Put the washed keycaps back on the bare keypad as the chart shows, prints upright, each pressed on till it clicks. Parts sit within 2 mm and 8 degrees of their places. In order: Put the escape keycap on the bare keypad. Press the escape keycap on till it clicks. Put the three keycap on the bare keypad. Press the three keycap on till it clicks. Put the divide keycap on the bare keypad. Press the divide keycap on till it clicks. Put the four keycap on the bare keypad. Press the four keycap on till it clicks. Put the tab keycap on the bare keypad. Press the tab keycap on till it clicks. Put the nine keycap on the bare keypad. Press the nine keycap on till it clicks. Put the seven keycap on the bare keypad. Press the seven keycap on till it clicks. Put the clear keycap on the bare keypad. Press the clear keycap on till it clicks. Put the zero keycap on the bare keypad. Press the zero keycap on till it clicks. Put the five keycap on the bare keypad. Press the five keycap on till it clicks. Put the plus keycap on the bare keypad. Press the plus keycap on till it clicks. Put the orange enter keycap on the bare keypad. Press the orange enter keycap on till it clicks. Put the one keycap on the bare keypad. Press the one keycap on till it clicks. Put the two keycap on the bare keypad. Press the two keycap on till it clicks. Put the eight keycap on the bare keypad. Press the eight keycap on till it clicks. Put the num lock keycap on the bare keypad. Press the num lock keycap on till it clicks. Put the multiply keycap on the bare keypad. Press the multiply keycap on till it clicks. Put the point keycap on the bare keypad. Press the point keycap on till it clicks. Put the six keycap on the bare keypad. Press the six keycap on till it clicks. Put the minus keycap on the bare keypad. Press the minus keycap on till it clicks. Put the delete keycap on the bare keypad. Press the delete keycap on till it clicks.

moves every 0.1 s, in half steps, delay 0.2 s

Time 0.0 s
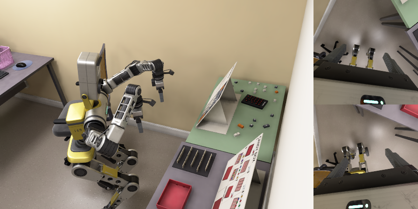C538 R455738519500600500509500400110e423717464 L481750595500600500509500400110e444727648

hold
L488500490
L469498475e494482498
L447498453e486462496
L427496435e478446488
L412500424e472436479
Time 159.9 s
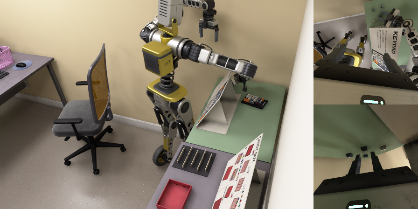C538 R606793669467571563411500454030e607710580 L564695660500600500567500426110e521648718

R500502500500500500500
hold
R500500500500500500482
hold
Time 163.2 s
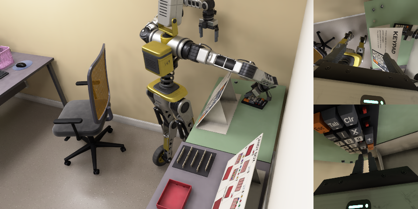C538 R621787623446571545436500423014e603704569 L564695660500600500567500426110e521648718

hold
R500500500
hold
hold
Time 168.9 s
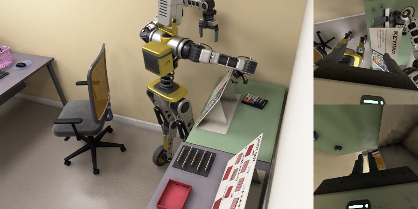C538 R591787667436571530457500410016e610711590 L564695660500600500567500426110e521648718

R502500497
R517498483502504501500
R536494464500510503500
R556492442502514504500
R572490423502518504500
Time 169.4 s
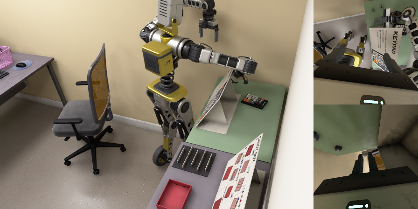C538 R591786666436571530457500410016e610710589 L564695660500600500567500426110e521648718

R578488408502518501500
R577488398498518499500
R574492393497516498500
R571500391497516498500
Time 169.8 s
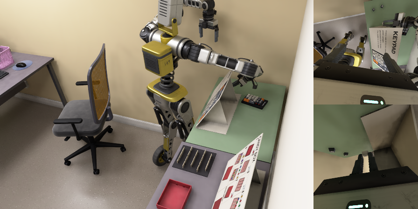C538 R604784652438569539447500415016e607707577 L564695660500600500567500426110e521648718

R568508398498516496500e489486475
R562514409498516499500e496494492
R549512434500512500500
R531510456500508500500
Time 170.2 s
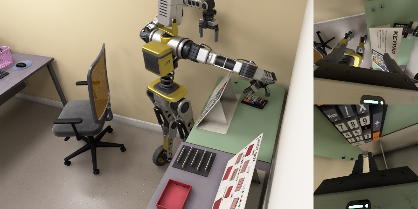C538 R621784627446571546436500423016e603703569 L564696660500600500567500426110e521648718

R515506479
hold
hold
hold
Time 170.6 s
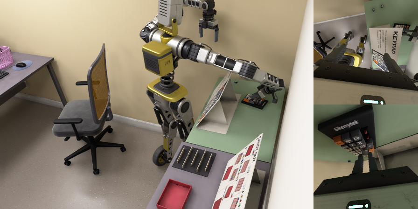C538 R629785617449571549431500428016e603704569 L564695660500600500567500426110e521648718

R500508500500498500497
R502516501500498500497
R499516502500498500497
R500510500500498500497
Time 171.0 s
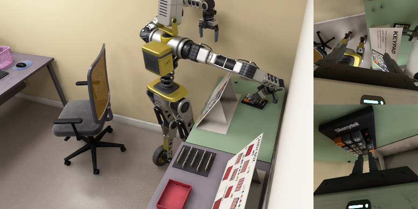C538 R629787617449571549431500427016e603704570 L564695660500600500567500426110e521648718

R500506500
R500504500500500500515
R500504500500500500503
R500500500
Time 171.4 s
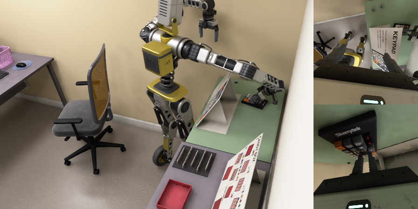C538 R629789617448571548432500427016e604706571 L564695660500600500567500426110e521648718

R500492500
R500484500
R500488500
hold
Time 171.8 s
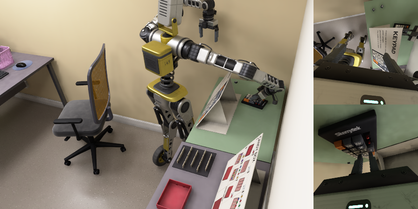C538 R629788617448571548432500427019e603706571 L564695660500600500567500426110e521648718

hold
R500500500500500500481
hold
hold
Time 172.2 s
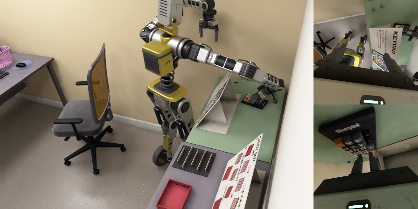C538 R629787617448571548432500427019e603705570 L564695660500600500567500426110e521648718

hold
R500502500
R498516503
R493528507
R494522505
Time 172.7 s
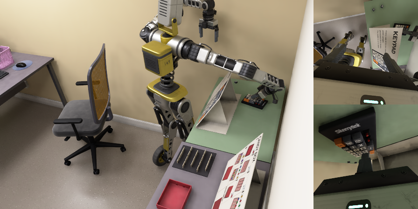C538 R629787617448571548432500427000e603705570 L564695660500600500567500426110e521648718

R495516504
hold
hold
R499496502
R500480500499500502500
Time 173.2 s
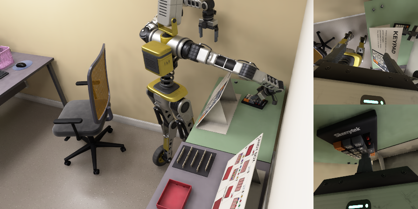C538 R629789617448570549432501427000e604707571 L564695660500600500567500426110e521648718

R502472501
R501476498
R500488500
R500496500
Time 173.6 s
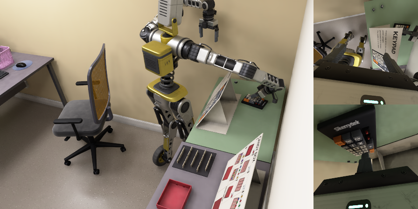C538 R629785617448570548432500427000e603705570 L564695660500600500567500426110e521648718

hold
hold
hold
Re505494503
hold
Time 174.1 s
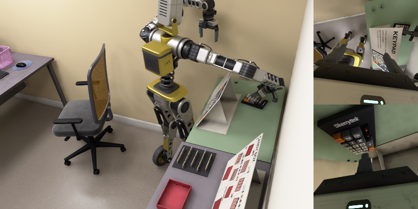C538 R629784617448570548432500427000e603704569 L564695660500600500567500426110e521648718

Re507486507
hold
Re509484511
hold
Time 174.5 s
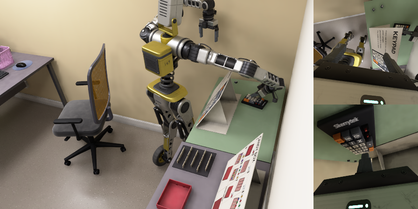C538 R629784617448570548432500427000e604702570 L564695660500600500567500426110e521648718

Re507486510
Re511484515
hold
Re506490509
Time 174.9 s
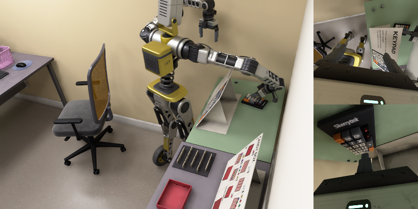C538 R629784617448570549432500427000e605700572 L564695660500600500567500426110e521648718

R501500498
hold
R500500500
hold
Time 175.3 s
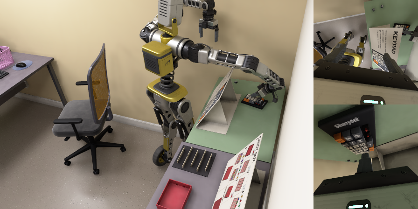C538 R629784617448570549432500427000e607697574 L564695660500600500567500426110e521648718

R499500502500500500530
R498498520500496500500
R496496547502492501500e507510517
R493494579503488502500e514520532
R489494598504484505500
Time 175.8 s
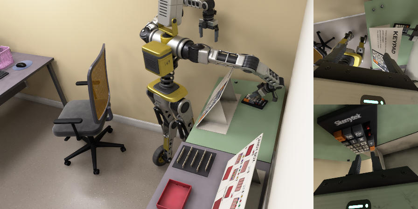C538 R628784620447570548433500426030e607697575 L564695660500600500567500426110e521648718

R483492613502478504500
R477492619498474499500
R468492614494470491500
R460494604493464483500
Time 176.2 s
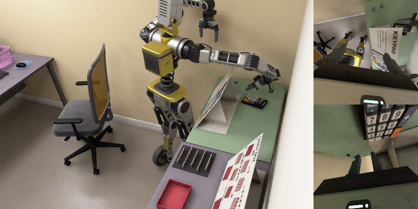C538 R626783638440568543442500419030e611701585 L564695660500600500567500426110e521648718

R452498588491460474500
R443500573489458467500
R442502561489458460500
R443504553491458457500e503470551
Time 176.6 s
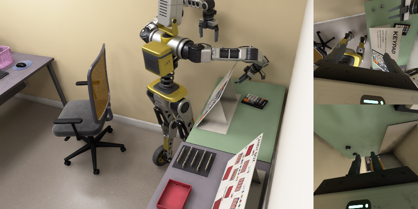C538 R616782662441578520468500405030e614699601 L564695660500600500567500426110e521648718

R447510551495460452500e499478553
R453514552499462450500e497480559
R467518553502468452500e495488563
R481524548502474455500e490502559 Le502502501
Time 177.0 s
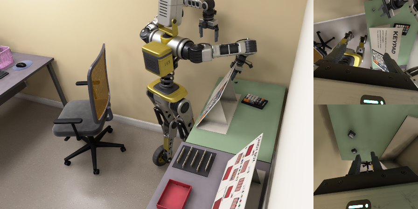C538 R604783674467595500499500400030e615692613 L564695660500600500567500426110e521648718

R494520540504482463500e490510545
R500514527504488473500e494508530
R502508514 Le496498499
hold
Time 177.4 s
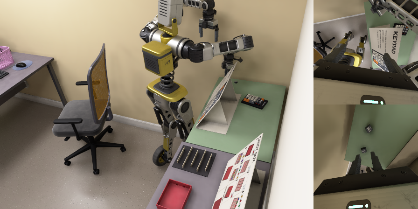C538 R601788684496600499516499401030e613692625 L564695660500600500567500426110e522648718

R502500501501500498500
hold
R500500500500500500500
R500500500
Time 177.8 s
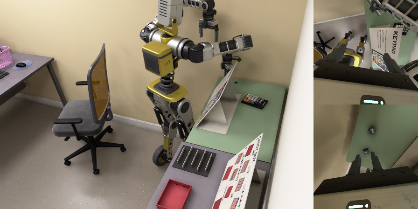C538 R601788685500600500517500402030e613692627 L564695660500600500567500426110e521648718

R501516498500502500500
R500532497
R500536497502502501500
R501528498
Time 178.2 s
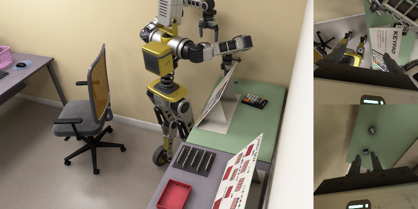C538 R601791684501600500517500401030e613693627 L564695660500600500567500426110e521648718

R501516498
R500508500
hold
hold
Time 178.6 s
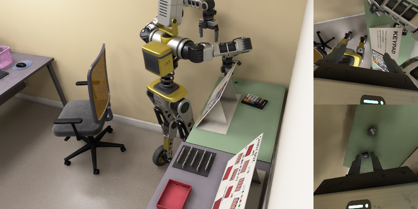C538 R601796684500600501516501401030e612696628 L564695660500600500567500426110e521648717

R500500500500500500482
hold
hold
hold
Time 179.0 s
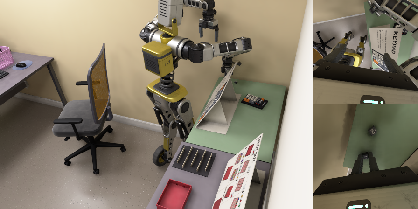C538 R601796684500600501516501401014e612697628 L564695660500600500567500426110e521648717

R500496500
R500472500
R500448500
R500456500
hold
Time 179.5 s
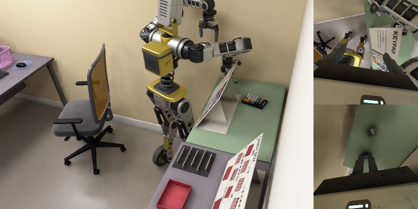C538 R601794684500600500516500401014e612695628 L564695660500600500567500426110e521648717

R499498502
hold
R500500500
hold
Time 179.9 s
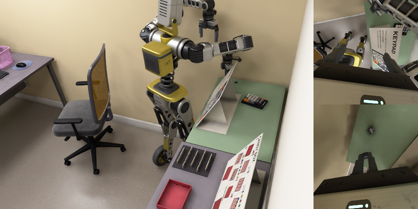C538 R601788684500600501516501401014e613692626 L564695660500600500567500426110e521648718

hold
R501500498
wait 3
R519496491499506502500
R538492478499512502500
R559488461499520502500
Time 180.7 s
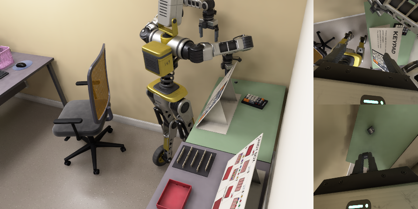C538 R601788684500600501516501401014e613692626 L564695660500600500567500426110e521648718

R573486449499526502500
R580486436499532502500
R575486426500534500500e505500417
R564486413500536500500e501500410
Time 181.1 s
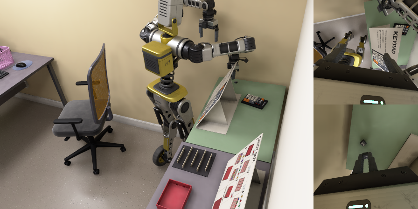C538 R610786678499600500505500400014e615691617 L564695660500600500567500426110e521648718

R551488404500536500500
R539490397500534497500
R525496393498534496500
R517498390498532499500e469510399 Le502500501
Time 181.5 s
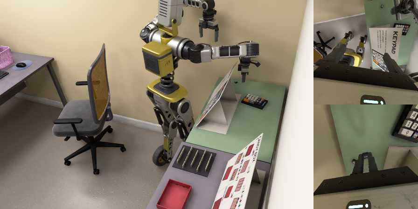C538 R625783661498600500480500402014e615691598 L564695660500600500567500426110e521648717

R514500387498532499500
R512506386498530499500
R513510389498526499500
R511516395500522500500
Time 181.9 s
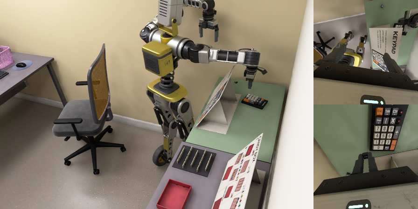C538 R631782635500600500454500411014e608692577 L564695660500600500567500426110e521648718

R508520405500520500500
R505516427500514500500
R503510451499508502500
R502506477499504502500
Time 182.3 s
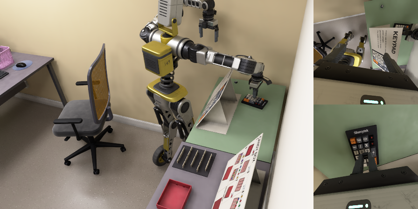C538 R633784615500600500440500420014e599693562 L564695660500600500567500426110e521648718

R502502494500502500500
hold
R500500500
R500502500
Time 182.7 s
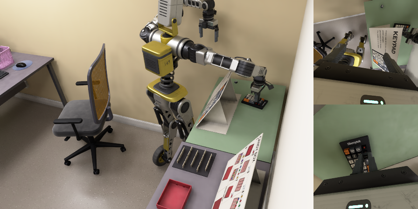C538 R634786606500600500436500423014e596693559 L564695660500600500567500426110e521648718

R500508500
R500516500
R500518500
R499514502
R500508500
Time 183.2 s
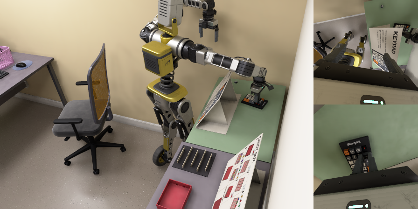C538 R634788606500600500436500423014e597693559 L564695660500600500567500426110e521648718

R500506500500500500504
hold
hold
hold
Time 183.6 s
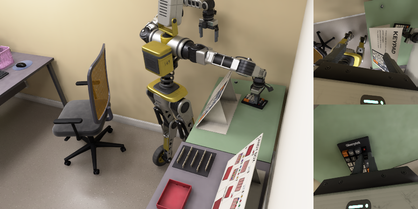C538 R634790606500600500436500423014e598694560 L564695660500600500567500426110e521648718

R500498500
R500492500
R500486500
R500488500
hold
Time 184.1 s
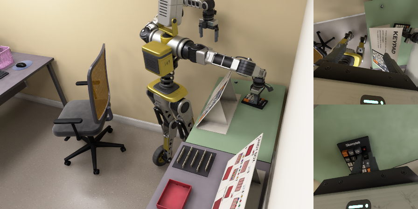C538 R634790607500600500436500423018e598693560 L564695660500600500567500426110e521648718

hold
hold
R500500500500500500481
hold
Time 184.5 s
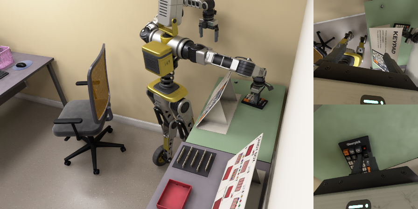C538 R634788607500600500436500423018e597693559 L564695660500600500567500426110e521648718

hold
hold
R500510500
R499526502
R497528500
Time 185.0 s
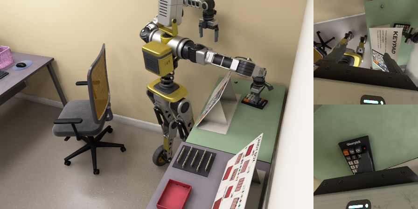C538 R634788607500600500436500423000e597693559 L564695660500600500567500426110e521648718

hold
R498514499
hold
hold
R496490509500502503530
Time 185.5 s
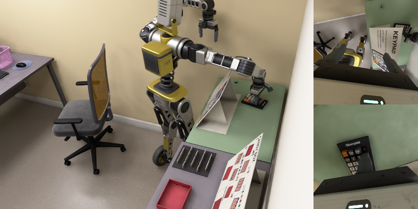C538 R634791607501600500436500423000e598694561 L564695660500600500567500426110e521648718

R493468524504502505500
R487462560509506509500
R473474589512510514500
R469486608516514516500
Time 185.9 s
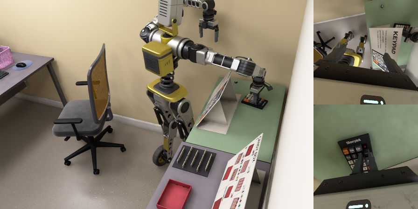C538 R633788609499600501435500424030e598693560 L565696660500600500567500426110e521648718

R472490612517514517500
R474492612519514518500
R476496610519514518500
R477500609520514517500
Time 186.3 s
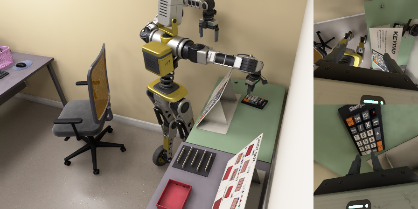C538 R627784630488599512429500430030e604694569 L564695660500600500567500426110e521648718

R478502607520514514500e524510556
R478506607520514514500e521514559
R479508605520514514500e517522559
R478510600520514514500e512526553
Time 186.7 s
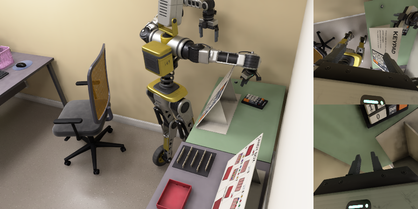C538 R623784651479594525422500437030e610696581 L564695660500600500567500426110e521648718

R481510589519512511500e508526547
R486510568514508508500e505522538
R492506546511506505500
R495504524
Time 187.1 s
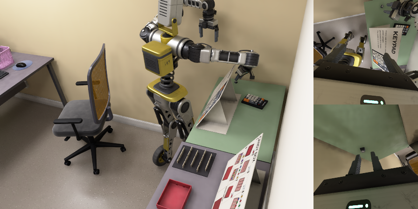C538 R618786672473588540416499445030e613701593 L564695660500600500567500426110e521648718

hold
hold
hold
R500518497
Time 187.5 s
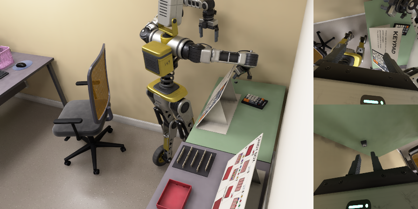C538 R616787681472584547415500448030e613704597 L564695660500600500567500426110e521648718

R501536496500502500500
R500538497
R500528500
R499516502
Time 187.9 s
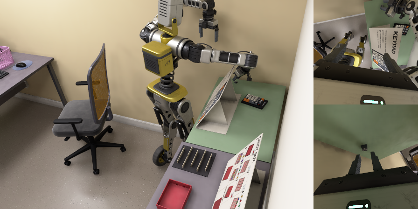C538 R616792680472584547414500449030e613706597 L564695660500600500567500426110e521648718

R500508500
hold
hold
R500500500500500500482
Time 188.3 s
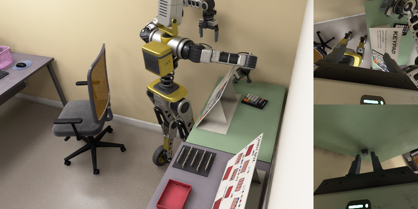C538 R616795681472584547414500449030e613708598 L564695660500600500567500426110e521648718

hold
hold
hold
R498496499
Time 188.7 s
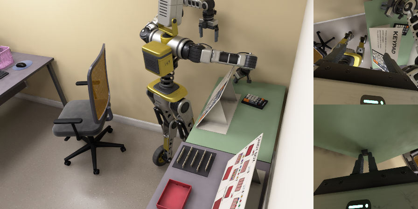C538 R616795681472584547414500449015e613708598 L564695660500600500567500426110e521648718

R498470499
R501446498
R503456500
R500484500
hold
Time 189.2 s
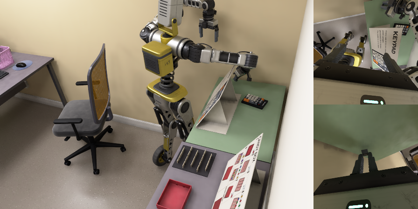C538 R616790681472584547414500449015e613705596 L564695660500600500567500426110e521648718

hold
hold
hold
R509498484498512499500
R518494464497526498500
